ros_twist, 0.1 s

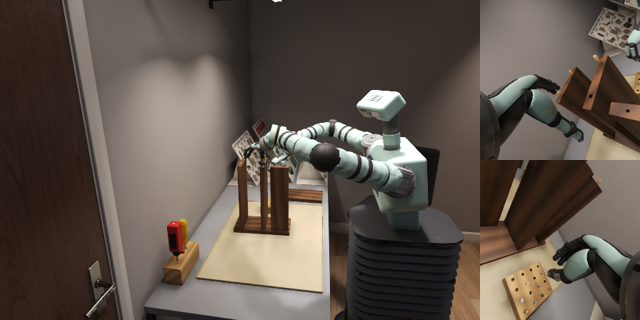R 533 -200 210, 3 2 -100, 91 41 3, 17, tips 13 25 105, 20 54 105, 5 54 105. L 603 43 358, 23 -17 -96, -77 56 -29, 81, tips 13 10 103, 17 -89 104, 4 -90 105. Base. Camera 356 1437 821, 21 -93 -31, -98 -21 -4

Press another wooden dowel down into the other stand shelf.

right_twist: {linear: {x: -0.036, y: -0.108, z: -0.202}, angular: {x: -0.03, y: 0.07, z: -0.24}}
right_gripper: {position: 0.017}
right_thumb: {thumb_x: 0.000, thumb_y: 0.000, thumb_z: 0.000}
right_index: {index_x: 0.000, index_y: 0.000, index_z: 0.000}
right_middle: {middle_x: 0.000, middle_y: 0.000, middle_z: 0.000}
left_twist: {linear: {x: -0.017, y: -0.187, z: 0.025}, angular: {x: -0.02, y: -0.04, z: 0.65}}
left_gripper: {position: 0.080}
left_thumb: {thumb_x: 0.000, thumb_y: 0.000, thumb_z: 0.000}
left_index: {index_x: 0.000, index_y: 0.000, index_z: 0.000}
left_middle: {middle_x: 0.000, middle_y: 0.000, middle_z: 0.000}
cmd_vel: {linear: {x: 0.000, y: 0.000}, angular: {z: 0.00}}
